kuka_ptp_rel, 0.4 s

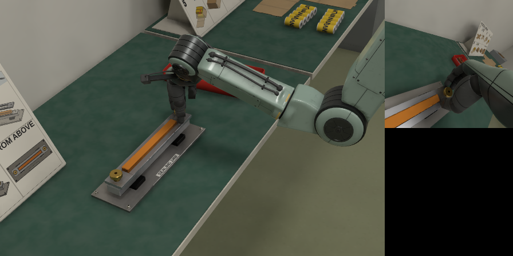R joints -25 15 95 -32 -90 55, 618 146 922, 0 0 -100, 81 -58 0, 36, tips 19 29 149, 31 83 150, 8 84 150, -13 48 78. Torso joints 740. Camera -263 871 1737, 60 -52 -61, -68 -74 -4

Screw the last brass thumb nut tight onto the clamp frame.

PTP_REL {A1 2.23, A2 -2.42, A3 3.56, A4 5.59, A5 5.36, A6 -11.97}
GRIP(37.5)
SET_thumb({thumb_x 0.1, thumb_y -1.5, thumb_z 0.0})
SET_index({index_x -0.2, index_y 1.6, index_z -0.4})
